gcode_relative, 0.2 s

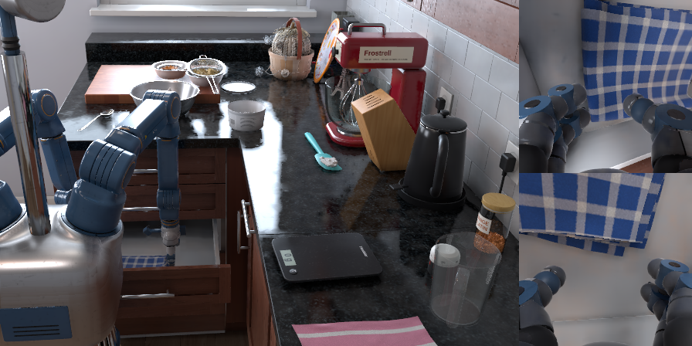R 357 -308 541, 11 0 -99, 99 0 11, 80, tips 0 -52 116, 15 51 117, -16 50 117. L 332 -62 559, 0 -29 -96, 0 -96 29, 35, tips 0 30 116, 15 -28 118, -15 -28 118. Camera -1348 -396 1664, 89 -11 -44, -11 -99 3

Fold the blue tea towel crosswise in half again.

T1 G91 G1 X0.0 Y0.0 Z0.0 A0.0 B0.0 C0.0 S59.0
T1 M100 (thumb) 0.0 6.4 -0.3
T1 M100 (index) 0.0 -6.8 -0.5
T1 M100 (middle) 0.0 -6.5 -0.4
T2 G91 G1 X-3.9 Y2.3 Z27.4 A1.7 B0.4 C0.0 S38.0
